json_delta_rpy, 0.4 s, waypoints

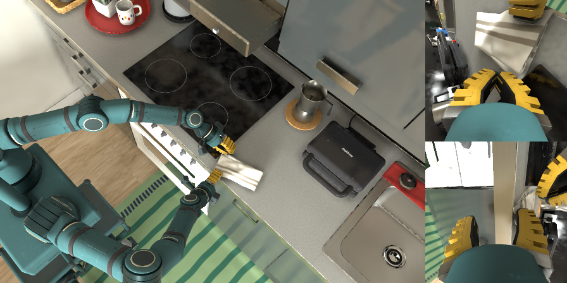R 563 -391 878, 79 18 -59, 57 13 81, 62. L 679 -354 938, 28 -76 -59, -20 55 -81, 0. Camera 170 -710 2226, 34 30 -89, 71 -71 3

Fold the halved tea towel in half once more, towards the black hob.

{"right": {"position": {"x": 0.4, "y": 0.0, "z": -0.3}, "rotation": {"roll": 0.0, "pitch": 0.1, "yaw": 0.0}, "grip": 0.69}, "left": {"position": {"x": 2.5, "y": -5.5, "z": -6.9}}}
